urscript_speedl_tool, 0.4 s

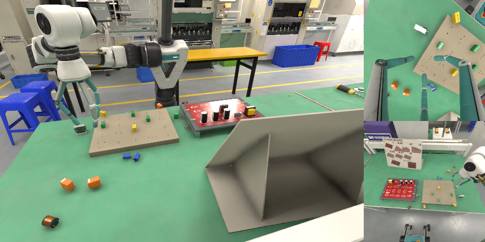R -310 323 527, 1 100 0, 96 -1 29, 61, tips 0 -37 199, 32 19 200, -32 18 200. Base. Camera 398, 0 53 85, 100 0 0

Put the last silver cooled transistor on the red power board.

speedl(in_tool([-0.001, -0.055, 0.039, 0.00, -0.01, -0.11]), a=5)
rq_move(166)
set_thumb([0.000, 0.000, 0.000])
set_index([0.000, 0.000, 0.000])
set_middle([0.000, 0.000, 0.000])
set_base([0.000, 0.000, 0.000])
